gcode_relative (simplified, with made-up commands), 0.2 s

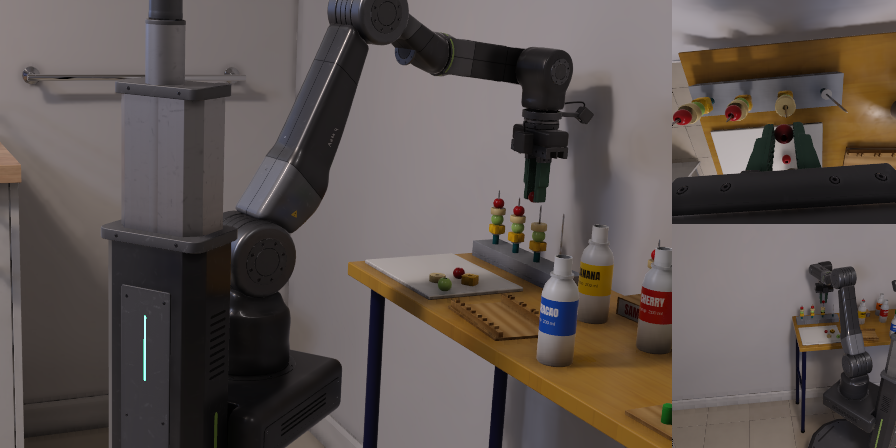R 530 -327 976, 0 0 -100, -64 -76 0, 20. Base. Camera -1405 -838 1352, 88 41 -22, 43 -90 4

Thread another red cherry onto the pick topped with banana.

G91 G1 X4.3 Y-6.5 Z-0.4 A0.0 B0.0 C0.0 S14.3
